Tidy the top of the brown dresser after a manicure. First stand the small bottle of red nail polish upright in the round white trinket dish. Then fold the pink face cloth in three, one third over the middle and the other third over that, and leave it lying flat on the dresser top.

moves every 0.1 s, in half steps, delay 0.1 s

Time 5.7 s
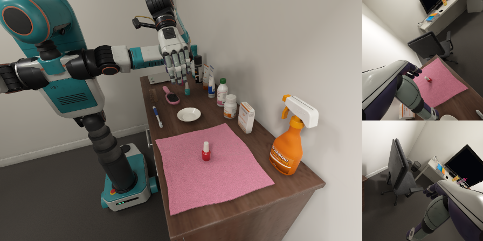C536 R409542299500600500527500404093t515490622i521603619m504605623r487605619l472601598e324523330 L489549384500600500473500596093t515510622i521397619m504395623r487394619l472398598e497555468

hold
L505506490t500496500i500503501m500504500r500504500l500502501
L514516477t500493500i500506502m500507500r500507500l500505503
L524526462t500490500i500509503m500510500r500510500l500507504
R500498502 L529534451t500489500i500510503m500511500r500511500l500507503
L534540441t500489500i500511502m500511500r500511500l501507503
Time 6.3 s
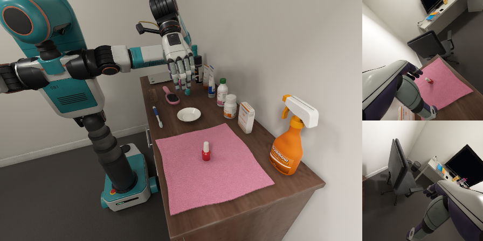C536 R409542299500600500527500404093t515490622i521603619m504605623r487605619l472601598e324523330 L494555376500600501473499596079t515500622i521406622m504405623r488405620l472405602e497553467

L538544437t500495500i500502500m500501500r500505500
L540546436t501480499i500510501m500505500r500504500l500505502
L540546434t500501500i500503500m500502500r500501500l500498499
L538550435t500501500m500505500r500503500l500499500
L534556439t500496499i500506500r500502500l500502501
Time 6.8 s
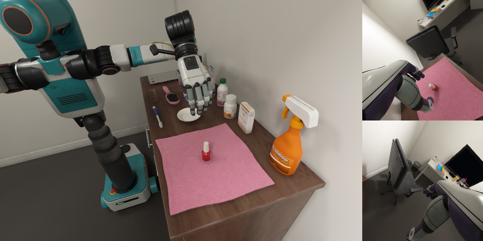C536 R409542299500600500527500404093t515490622i521603619m504605623r487605619l472601598e324523330 L504566360500600501473499596059t515488622i521415623m504412623r488412620l472410604e499549461

L529558451t501476496i499514500m500507499
L522560464t500501500i500498500m500501500l500499500
L514554475m500499500l500501500
L509540485
L507524491i500497500
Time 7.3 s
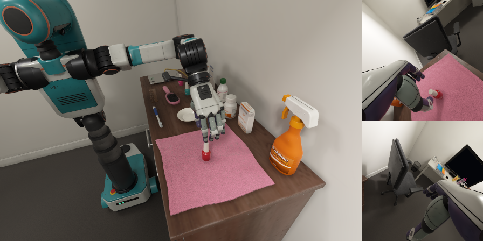C536 R409542299500600500527500404093t515490622i521603619m504605623r487605619l472601598e324523330 L510582349500600501473499596057t515487622i521415623m504415623r488413620l472411604e501545454

L502508496l500501501
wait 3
Ll500499500
hold
hold
L498498502
hold
hold
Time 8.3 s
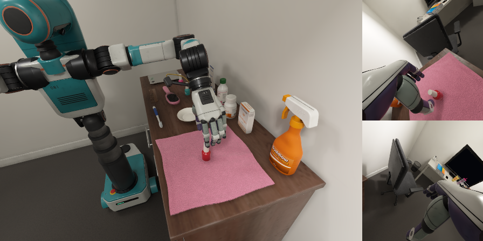C536 R409542299500600500527500404093t515490622i521603619m504605623r487605619l472601598e324523330 L511584348500600500473500596061t515491622i521414623m504414623r488413620l472412605e501545453

L500502500
L500518502t500496500i500503500m500504500r500503500l500503501
L500538502t500495500i500505500m500505500r500504500l500504501
L500556504m500505500r500504500l500504501
L500566504i500504500m500505500r500505500l500504501
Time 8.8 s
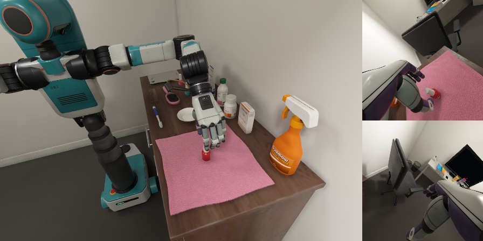C536 R409542299500600500527500404093t515490622i521603619m504605623r487605619l472601598e324523330 L511590348500600500473500596054t515487622i521418623m504418623r488416620l472416606e501546454

L500562502i500504500m500505500r500505500l500501500
L500552500t500499500i500504500m500505500r500505500l500501500
L500538500t500498500i500504500m500505500r500505500l500501500
L500524502t500497500i500505500m500505500r500505500l500499500
Lt500497500i500505500m500505500r500506500l500502501
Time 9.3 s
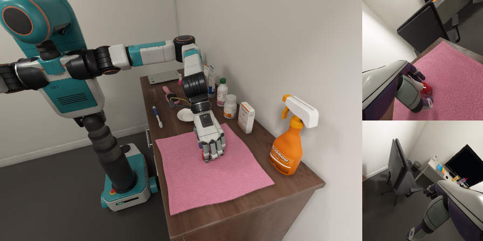C536 R409542299500600500527500404093t515490622i521603619m504605623r487605619l472601598e324523330 L511605349500600501473499596045t515484622i521423623m504425623r488424620l472418606e501547454

L498500500t500496500i500506500m500505500r500506500
Li500506500m500505500r500506500
Lt499495500i500506500m500505500r500506500l501504501
L500500502t499495500i500506500m500505500r500506500l501505501
Lt500495500i500506500m500505500r500506500l500505501
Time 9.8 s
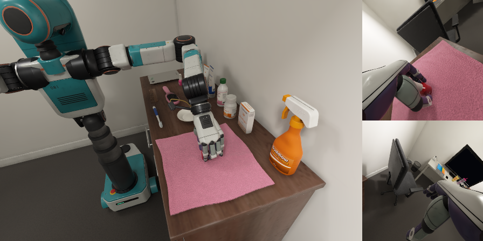C536 R409542299500600500527500404093t515490622i521603619m504605623r487605619l472601598e324523330 L511605349500600500473500596031t515479622i521432623m504433623r488433620l472422607e501547454

Lt500495500i500506499m500505500r500506500l500505501
Lt500498500i500506499m500501500r500506500l500505500
Lt500499500i500502500r500506500
Lt501489497i500503499m500503498r500503500l500506500
Lt502479493i500508498m500506497l500508500
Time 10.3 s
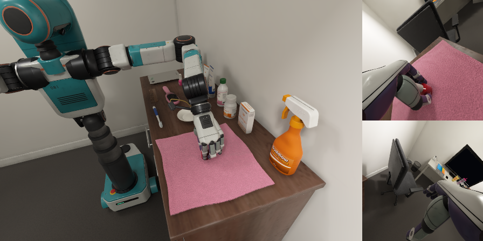C536 R409542299500600500527500404093t515490622i521603619m504605623r487605619l472601598e324523330 L511605349500600500473500596024t515476623i521438623m504436623r488443620l472430608e501547454

Lt502477492i499510497m500507497l500510500
Lt502480493i499511497m500508497
Lt501485496i499510498m501508498
hold
hold
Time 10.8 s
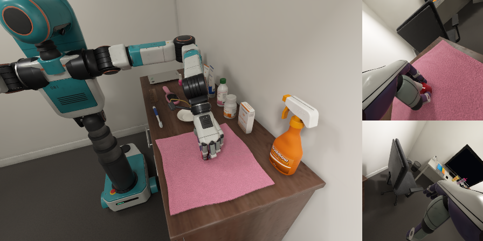C536 R409542299500600500527500404093t515490622i521603619m504605623r487605619l472601598e324523330 L511606349500600500473500596022t515474622i521438623m504435623r488443620l472440608e501547454

Lm500508497
L498500500e502498500
Le502496500
Le502498500
L500498498e502500498
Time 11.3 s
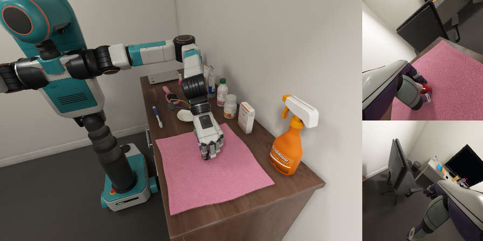C536 R409542299500600500527500404093t515490622i521603619m504605623r487605619l472601598e324523330 L511606349500600500473500596022t515474622i521439623m504436623r488443620l472440608e501547454

Le502500498
L498500500e502498500
Le500498502
Le500498502
Le500498502
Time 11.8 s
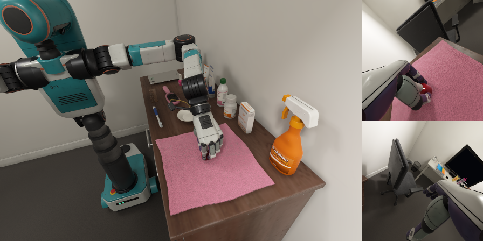C536 R409542299500600500527500404093t515490622i521603619m504605623r487605619l472601598e324523330 L510606348500600500473500596022t515474622i521439623m504436623r488443620l472440608e501547454

Le502500502
Le502500502
Lt500483495i500507498e502500500
Le500500502
hold
hold
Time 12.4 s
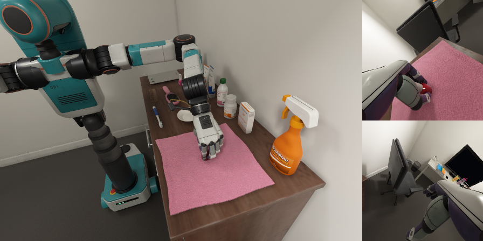C536 R409542299500600500527500404093t515490622i521603619m504605623r487605619l472601598e324523330 L510606348500600500473500596022t514474622i521439623m504436623r488443620l472440608e501547453

L500498502
R500490502e508514497 L500490502e500490502
R500472502e519522494 L498474500e500468500
R498458502e524514496 L498458498498500500500e500448498
R498454502e526506500 L498452500e498432498
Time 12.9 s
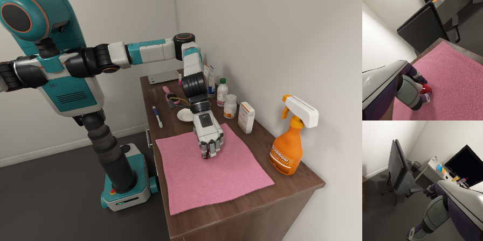C536 R409539299500600500527500404093t515490622i521603619m504605623r487605619l472601598e326525330 L510603348500600500473500596022t514474622i521439623m504436623r488443620l472440608e501544454

R500458500e528504503 L500454500e499414492
R500470498e528510505 L500466500e497418488
R500486498e528522503 L500484502502500500500t502484495i499508498e497442490
R500498500e520524502 L500498502e497472492
Re508512501 Le498494498
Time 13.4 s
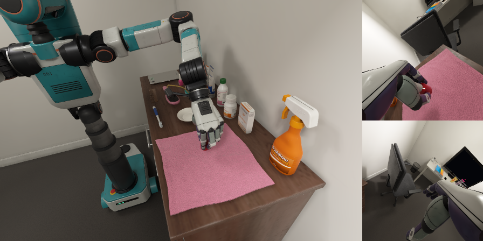C536 R409530299500600500527500404093t515490622i521603619m504605623r487605619l472602598e334528330 L510593348500600500473500596022t514474622i521439623m504436623r488443620l472440608e500524451

hold
hold
hold
Le498488496
Le497472490
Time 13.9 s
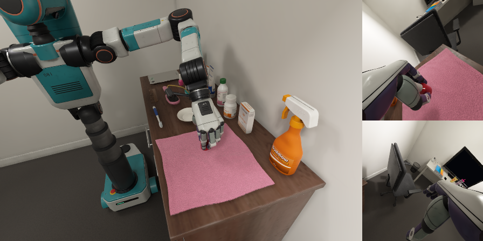C536 R409530299500600500527500404093t515490622i521603619m504605623r487605619l472602598e335530330 L511593348500600500473500596022t514474622i521438623m504436623r488443620l472440608e500523451

L498498500e494454483
Le490444475
Le488446475
Le488454479
hold
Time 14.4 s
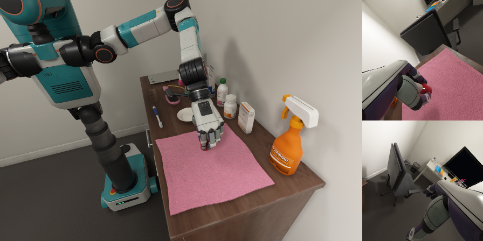C536 R409530299500600500527500404093t515490622i521603619m504605623r487605619l472602598e335529330 L510593348500600500473500596022t514474622i521438623m504436623r488443620l472440608e498511446

hold
hold
L496498520
L492498539e498500540
L487498557e492484545
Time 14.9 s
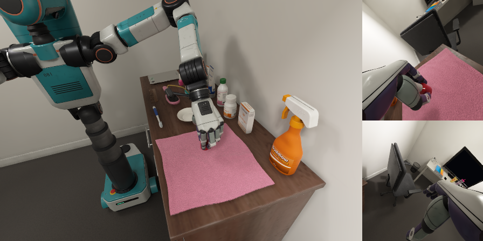C536 R409530299500600500527500404093t515490622i521603619m504605623r487605619l472602598e335529330 L510593350500600500473500596022t514474622i521438623m504436623r488443620l472440608e497509447

L483496569e482464546
R498500500 L480498578t503483495m501508497e472446544
R498500498 L480498586t503480493i500510497m501509496
L479498592t503478492i499512497m501510496
R498498502 L479498594t502477492
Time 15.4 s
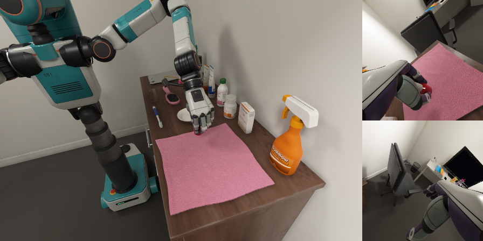C536 R409530299500600500527500404093t515490622i521603619m504605623r487605619l472602598e335529330 L506593369500600499473501596022t515474622i521438623m504436623r488443620l472440608e491498460

L481500593i499513496
R500500500 L481500593
R502498502 L481500593
L481502589
L483514573
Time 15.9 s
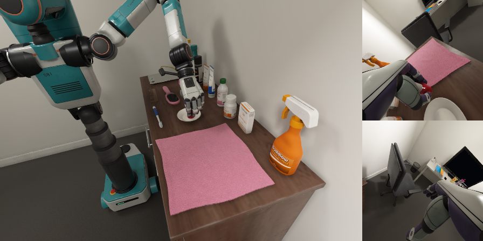C536 R409530299500600500527500404093t515490622i521603619m504605623r487605619l472602598e335529330 L501592395500600499473501596021t515473622i521439622m504436623r488443620l472440608e480487474

L487526553t502481494i500510498m500509497
R500500500 L493528535t502484495i500509498
L496524522t501485496i499509498m500508497
L497512510
L498502504t501484495i499508498m501508497
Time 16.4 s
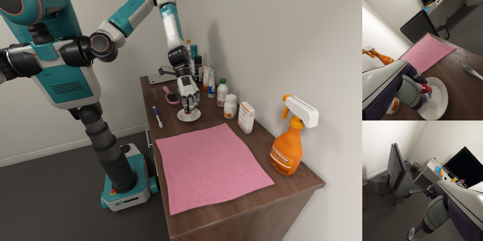C536 R409530299500600500527500404093t515490622i521603619m504605623r487605619l472602598e335529330 L498598409500600500473500596021t515474622i521439623m504436623r488443620l472440608e476491485

Li500507498
R500500498
R502500498 L502500498
L500504502
R500498502 L498508502
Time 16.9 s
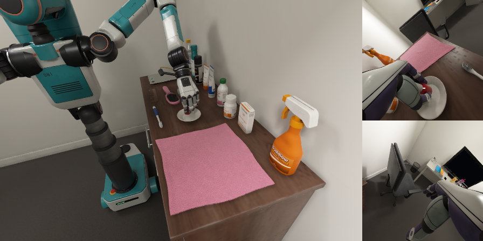C536 R409530299500600500527500404093t515490622i521603619m504605623r487605619l472601598e335529331 L498599409500600500473500596022t515474622i521439622m504436623r488443620l472440608e476492486

L498510500
L498510500
L500508500
L500510502
L500510502
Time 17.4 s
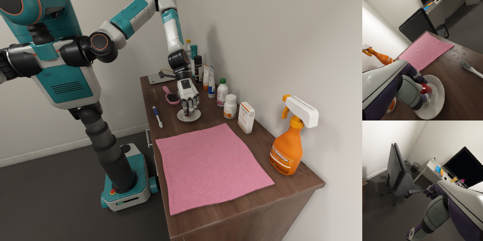C536 R409530299500600500527500404093t515490622i521603619m504605623r487605619l472602598e335529330 L497602409500600500473500596022t515474622i521439622m504436623r488443620l472440608e477496487

L500508500
L498508500
L498508500
L500508500
L500508502
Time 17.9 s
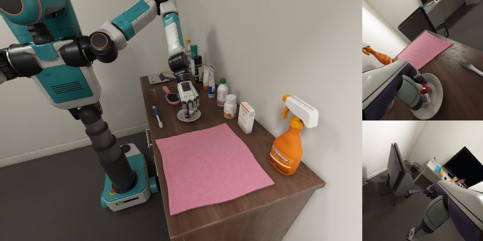C536 R409530299500600500527500404093t515490622i521603619m504605623r487605619l472602598e335530330 L497604409500600500473500596022t515474622i521439622m504436623r488443620l472440608e478500489

L500498500t502481494i499509498
L500498502t502480494m500509497
hold
hold
Lm501509496
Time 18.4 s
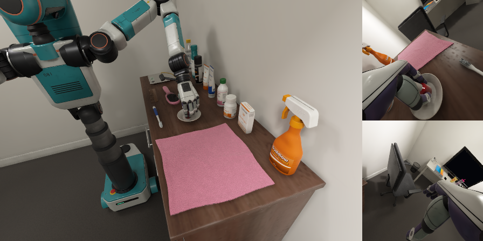C536 R409530299500600500527500404093t515490622i521603619m504605623r487605619l472601598e335530330 L497604409500600500473500596021t515474622i521439622m503436623r488443620l472440608e478500489

L500500500
Lt501484495i500508498m501507497
L500500502t500494498i500503499m500503499
Lt500501500i500499500m499500500
L500498504m500499500r500499500l500499500
L498494504i500499500m500499500r500498500l500498500
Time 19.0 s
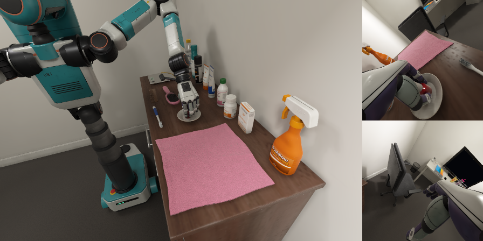C536 R409530299500600500527500404093t515490622i521603619m504605623r487605619l472602598e335530330 L497605409500600500473500596024t515476622i521438623m503435623r488443620l472440608e478500489

L498482504t501500500i500499500m500499500r500498500
L500466502t500502500i500497500m500497500r500497500l500497500
L500446502t500505500i500493500m500493500r500493500l500492500
L500432500t500503500i500492500m500494500r500492500l500489500
L488426481t500501500r500491500l500491500
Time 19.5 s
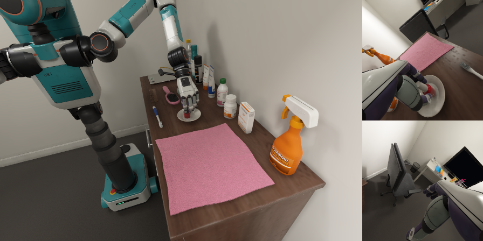C536 R409530299500600500527500404093t515490622i521603619m504605623r487605619l472602598e335530330 L497597410500600500473500596030t515478622i521434623m503431623r488438620l472436608e475488484

L472432459500504502500t500498500r500493500
L458460438500506502500t500497500l500498500
L445490422500506500500
L442502416498506500500m501501499
L442502416498506500500e575600517
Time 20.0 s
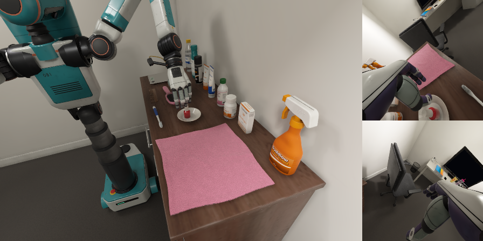C536 R409530299500600500527500404093t515490622i521603619m504605623r487605619l472602598e335530330 L487584394500600501477499597033t515477622i521429623m503428623r488428620l472426608e475484478

L442506414498506500500e575590475
L444516414500506500500
L456534434500506500500
L470550457498504500500
L479548472
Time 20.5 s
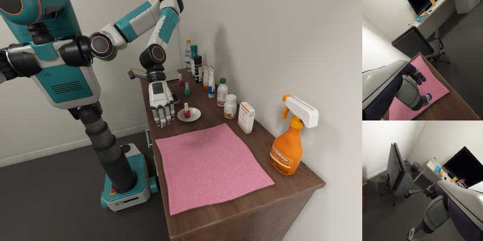C536 R409530299500600500527500404093t515490622i521603619m504605623r487605619l472602598e335529330 L474589374500600501482499598033t515476622i521429623m504429622r488428620l472426608e491505469

L486538481
L493520491500502500500
L498506500
hold
hold
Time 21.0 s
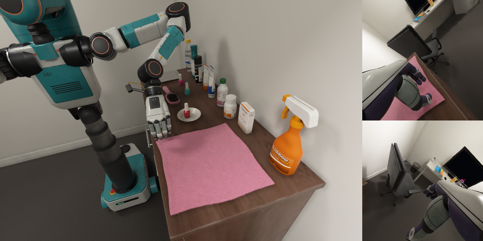C536 R409530299500600500527500404093t515490622i521603619m504605623r487605619l472601598e335529330 L470597369500600500483500599033t515476622i521429623m504429622r488428620l472426608e497518464

L500512500
L502524500
L502532498
L502536500
L500534502
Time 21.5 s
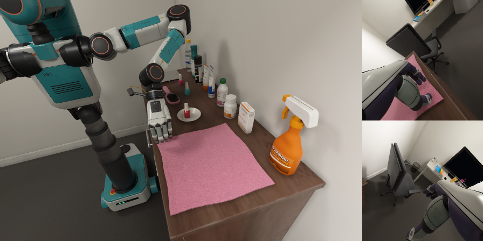C536 R409530299500600500527500404093t515490622i521603619m504605623r487605619l472602598e335529330 L471602369499600500483500599033t515476622i521429623m504429622r488428620l472426608e498522463

R500498502 L500526502
L502518498
L502510500
hold
L500500502
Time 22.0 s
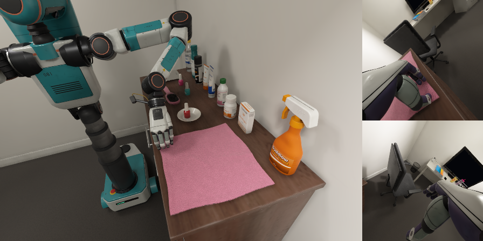C536 R409530299500600500527500404093t515490622i521603619m504605623r487605619l472602598e335529331 L471609369499600500483500599033t515476622i521429623m504429622r488428620l472426608e499526462

hold
hold
L498500500
L498502500
hold
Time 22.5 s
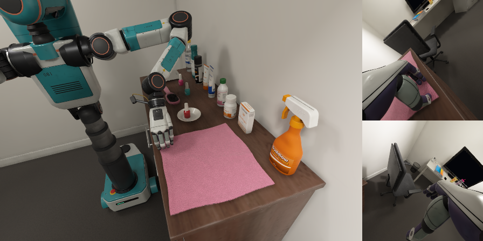C536 R409530299500600500527500404093t515490622i521603619m504605623r487605619l472602598e335529330 L471609369500600500483500599032t515476622i521429623m504429622r488428620l472426608e499527462

hold
hold
L500504500
hold
R500498502 L500504502m500499501
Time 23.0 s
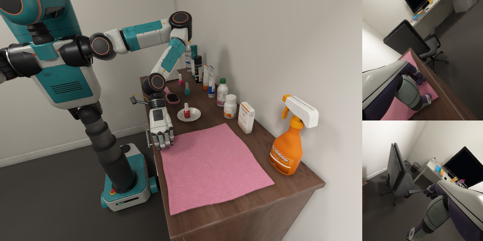C536 R409530299500600500527500404093t515490622i521603619m504605623r487605619l472601598e335530330 L471609369500600500483500599032t515476622i521429623m504429622r488428620l472426608e499527462

hold
hold
L498504500t499501500
hold
Lt500499500m500501500r500503500l500501500
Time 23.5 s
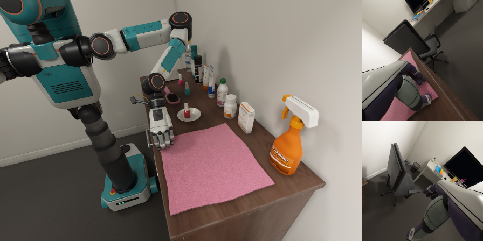C536 R409530299500600500527500404093t515490622i521603619m504605623r487605619l472602598e335529330 L471609369500600500483500599032t515476622i521429623m504429623r488428620l472426608e499527462

L500504500t500496500i500503500m500504500r500506500l500504500
L500504498m500504500r500506500l500505500
L500504496t500496500i500503500m500504500r500506500l500505500
L502504496t500496500i500503500m500504500r500506500l500505500
L502504496t500496500i500503500m500504500r500506500l500505500
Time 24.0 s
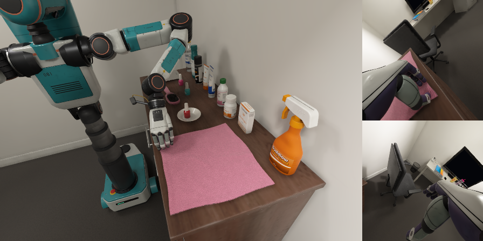C536 R409530299500600500527500404093t515490622i521603619m504605623r487605619l472602598e335529330 L471609368500600500483500599025t515473622i521433623m504434623r488437620l472433608e499528461

L500504496t500496500i500503500m500504500r500506500l500505500
L500504496t500496500i500503500m500504500r500506500l500505500
L502504496t501495500i500503500m500504500r500506500l500505500
L502504496i500503500m500504500r500506499l501505500
R500498502 L500504496t501495500i500503499m500504500r500506499l501506499
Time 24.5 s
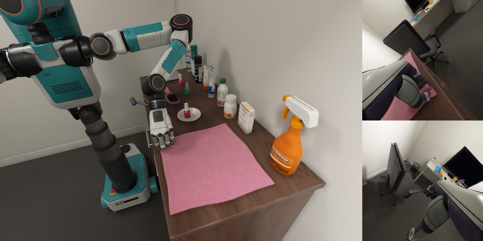C536 R408530299500600500527500404093t515490622i521603619m504605623r487605619l472602598e335530331 L471609367500600500484500599015t515469622i521438623m504439623r488446620l472441608e499530461

L501504494t500495500i500504499m500504500r500506500l500506499
R502500498 L503504494t500495500i500502500m500504500
L502504496t500494500i500500501m500504501r500503500l500501500
L502506496t500499499m500504500
Lt500499499i500502500m500505500l500502500
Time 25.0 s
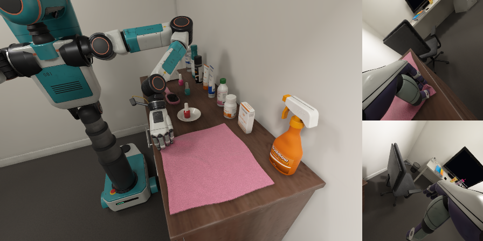C536 R409530299500600500527500404093t515490622i521603619m504605623r487605619l472602598e335529331 L472609366500600500483500599009t515466623i521440622m504444623r488452620l472446607e499531460

L500506498i500504499m500506499l500504499
Li500504499m500506500l500504499
Li500504499m500500499
Li500502500m500500499
Li500502500
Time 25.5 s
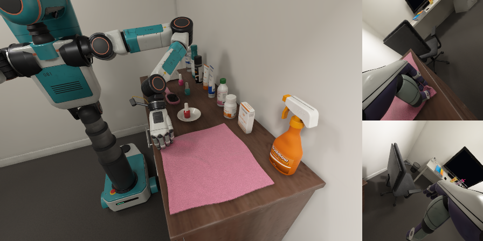C536 R409530299500600500527500404093t515490622i521603619m504605623r487605619l472602598e335529330 L472609365500600500483500599007t515468622i521445621m504447624r488452619l472450606e499532460

Li500503499
L500502500500498500500i500504499
L500492496
L501480492500496500500
L501468486500494500500i500503499
L502458480498492500500t500495499i501500500m500502499
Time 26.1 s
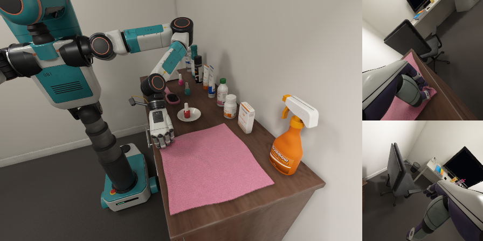C536 R409530299500600500527500404093t515490622i521603619m504605623r487605619l472602598e335530330 L472607364500600500481500598006t515468622i521448620m504446623r488452619l472450606e499532460

L505454470498490500500t501487496i500504498m500504498
L508466459500490500500t502479492i499508497m501507497
R500500498 L513496451500488500500t502476490i499511496m501508497
L517518451500488500500
L516526459500492500500t502477490i499513495m500508496
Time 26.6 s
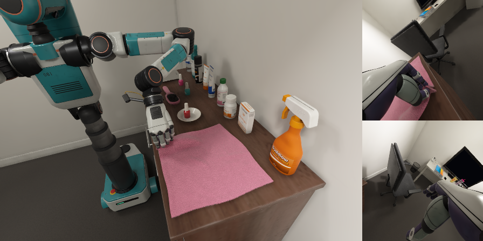C536 R409530299500600500527500404093t515490622i521603619m504605623r487605619l472602598e335529330 L474600354499600500471500596002t516464622i522448620m504447623r488452619l472450606e500547452

L513522469500494498500t502476490m500509496
L508518479500494498500t502475489i497513494m501510496
L507512487
L504504496500498500500
L500500500t503475489i499514494
